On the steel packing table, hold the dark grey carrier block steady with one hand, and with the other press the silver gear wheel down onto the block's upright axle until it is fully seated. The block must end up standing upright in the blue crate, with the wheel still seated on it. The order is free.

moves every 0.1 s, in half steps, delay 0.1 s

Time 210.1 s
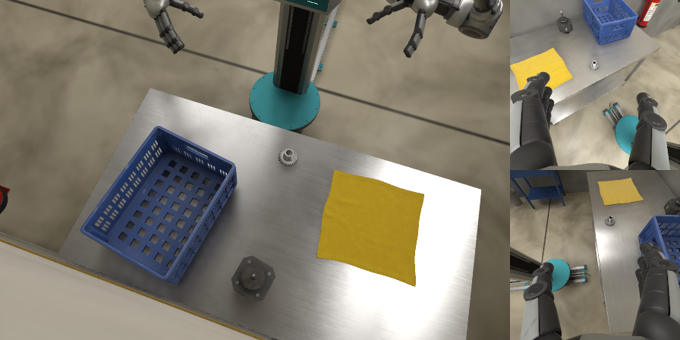C567 R448708453570564468462495408126t500425645i523574647m500574647r477574647e394725536 L599696440440563451439503579126t500576645i523426647m500426647r477426647e688720481

hold
B504500500
B514500499
B528501498
B542502498
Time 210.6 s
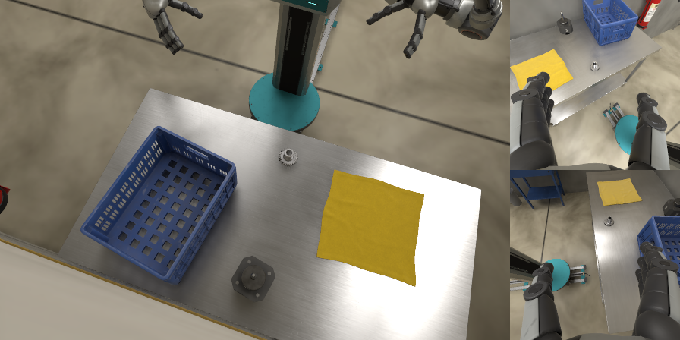C567 R447707450570564467462495408126t500425645i523574647m500574647r477574647e393725533 L598695437440563451439503579126t500576645i523426647m500426647r477426647e687720479

B552502498
B558502497
B560502497
B558502497
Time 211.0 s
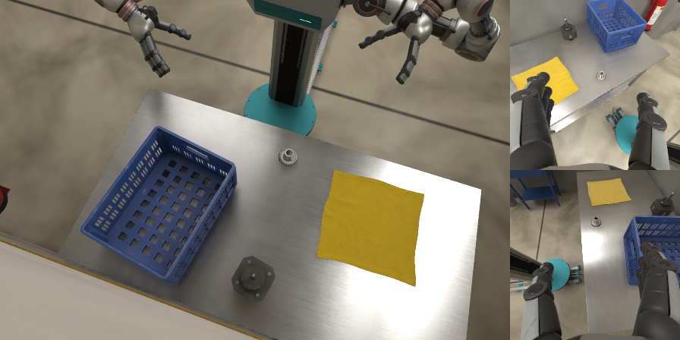C567 R438708424569564467461495408126t500425645i523574647m500574647r477574647e384725508 L588696410439563452440503580126t500576645i523426647m500426647r477426647e677720451

B553502497
B544502498
B533502498
B520501499
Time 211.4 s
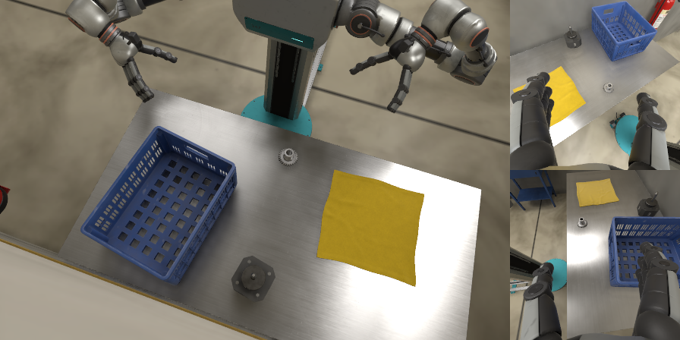C567 R431708407569564467460496408126t500425645i523574647m500574647r477574647e378725493 L581696391439564453440503580126t500576645i523426647m500426647r477426647e672720434

hold
hold
hold
hold
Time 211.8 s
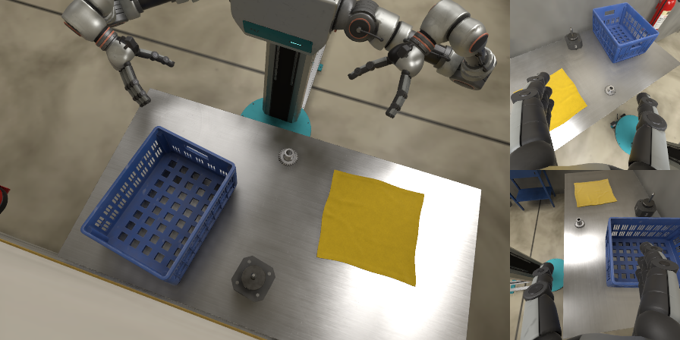C567 R430708405569564467460495408126t500425645i523574647m500574647r477574647e377725489 L580695390439563452440503580126t500576645i523426647m500426647r477426647e670720429

hold
hold
hold
hold
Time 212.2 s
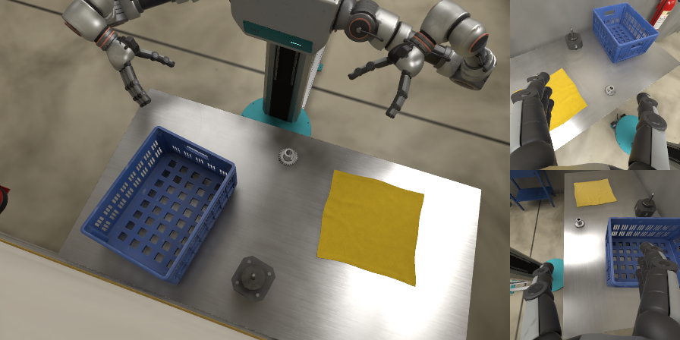C567 R430708405569564467460495408126t500425645i523574647m500574647r477574647e377725489 L580696389439563452440503580126t500576645i523426647m500426647r477426647e670720429

hold
hold
Lr500499500
Lr500494497
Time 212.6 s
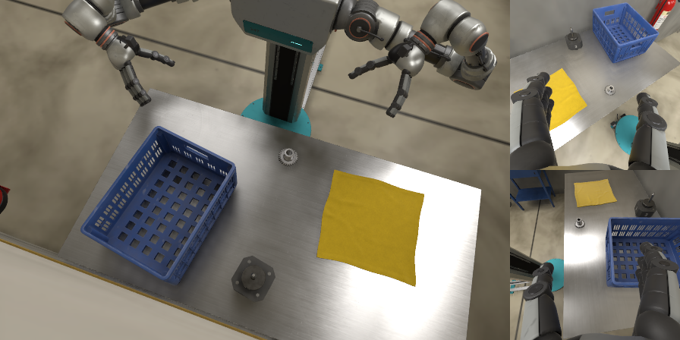C567 R430708405569564467460495408126t500425645i523574647m500574647r477574647e377725489 L580696389439563452440503580126t500576645i523426647m500426647r477426647e670720429

Lr500484492
Lr500480488
Lr500483489
Lr500487491
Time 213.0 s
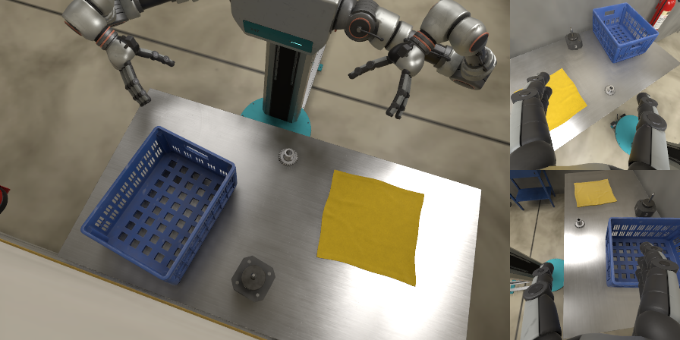C567 R430708405569564467460495408126t500425645i523574647m500574647r477574647e377725489 L580696389439563452440503580126t500576645i523426647m500426647r477409638e670720429

hold
Lr500495496
hold
Ri500501500r500501500
Ri500507497r500507497 Lr500498498
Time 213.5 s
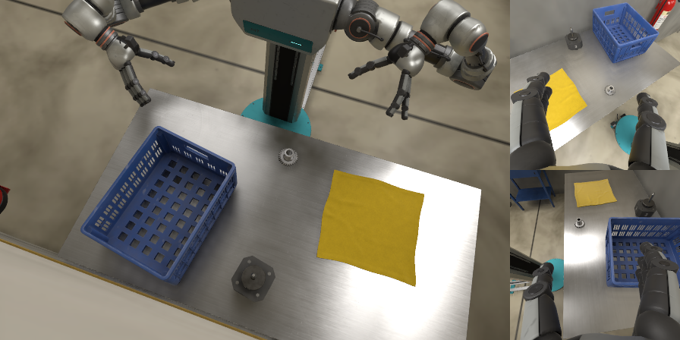C567 R430708405569564467460495408126t500425645i523574647m500574647r477574647e377725489 L580696389439563452440503580126t500576645i523426647m500426647r477399631e670720429

Ri500516492r500516492
Ri500518490r500518490
Ri500519487r500519487
Ri500513491r500513491 Lr500497497
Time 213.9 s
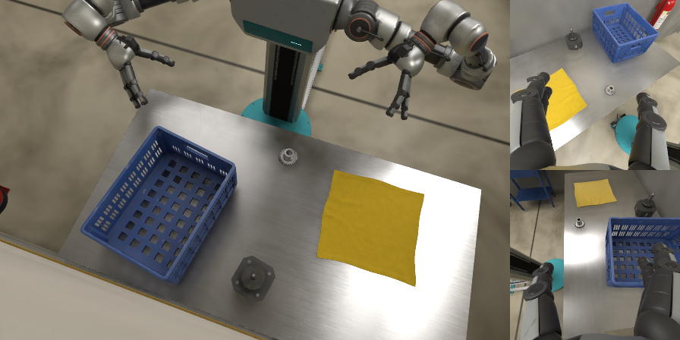C567 R430708405569564467460495408126t500425645i523590639m500574647r477590639e377725489 L580696389439563452440503580126t500576645i523426647m500426647r477399631e670720429

Ri500510493r500510493
Ri500505496r500505496
hold
R504500500t500504500m500496500 L504504498502496502500
R520502500502502502500t500510500m500491500 L515514490511488509500
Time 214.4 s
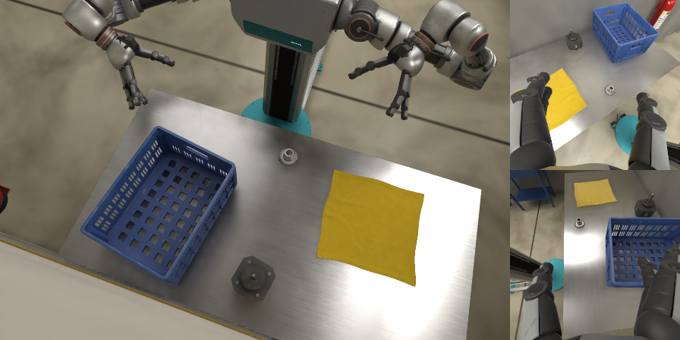C567 R430708405569564467460495408126t500424645i523601630m500574647r477601630e377725489 L580696389439563452440503580126t500576645i523426647m500426647r477399631e670720429

R538504497506506503500t500512500m500489500 L524526481520478516500
R554506493509508505500t500510499m500489499 L528538468527468521500
R562510493509510507500t500508499m500489499 L523546461531462524500
R564516494507510507500t500506500m500489500 L513548456533460526500
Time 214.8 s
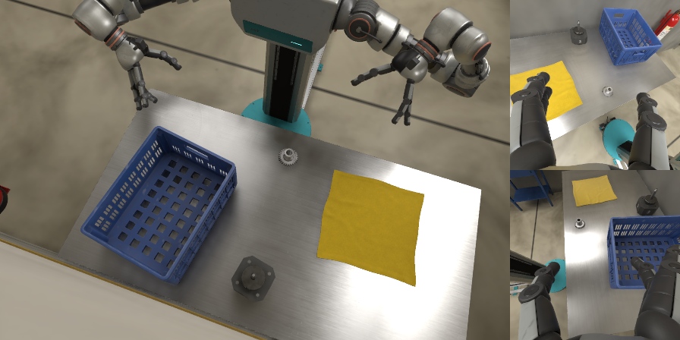C567 R439709404566568467456499410104t500437645i523601630m500559647r477601630e378724484 L585702384440563451427481566126t500576645i523426647m500426647r477399631e667733427

R564520494507508507500t500506500m500488500 L502544453533460526500
R566524494507508507500t500507500m500487500 L490544449531460526500
R568526492509510505500t500508500m500488500 L481544446531460526500
R567530490509510505500t500508500m500495500 L473542443532460528500
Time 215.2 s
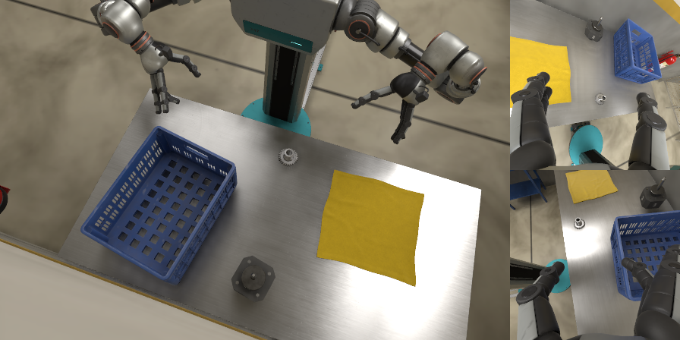C567 R451713403560573467451500413086t500443645i523601630m500547646r477601630e380724479 L585711375441564450419456538126t500576645i523426647m500426647r477399631e666738428

R567532490507510505500t500509500m500496500 L466540440530458529500
R565534490507510505500t500509500 L458538437530458529500
R562534493507510505500t500510500 L455534441527462527500
R550528496505508505500t500503500i500501499m500490499r500501499 L460526451521470522500
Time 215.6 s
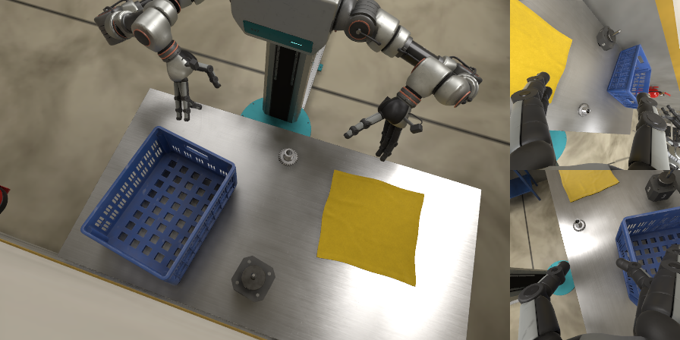C567 R466720401554577467444504417070t500452645i523601630m500540646r477601630e385724470 L578720362444564447425434499126t500576645i523426647m500426647r477399631e667732427

R538520497502506504500t500497499m500499500 L467520462514476518500e496460482
R532516498502506504500t500501499m500502500 L472516465514478516500e473524459
R538522495504506503500t500504500i500502498r500502498 L463520458516476518500
R551532490505508505500 L451530442521468524500
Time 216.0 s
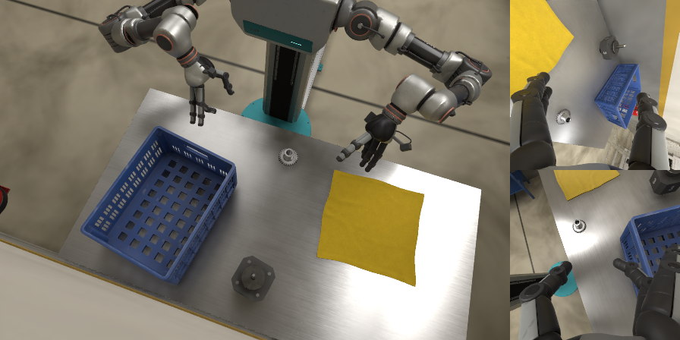C567 R476725400549580467439504420064t500455645i523601631m500537646r477601631e390725464 L570725352446564446438426475126t500576645i523426647m500426647r477399631e666725422

R563542486507510505500t500503500 L437536431525462527500
R565544486507512505500i500503497r500503497 L431536428528460529500e421550429
R563546488505512505500 L427536430526458531500
R561546491505510507500 L427538432526458531500
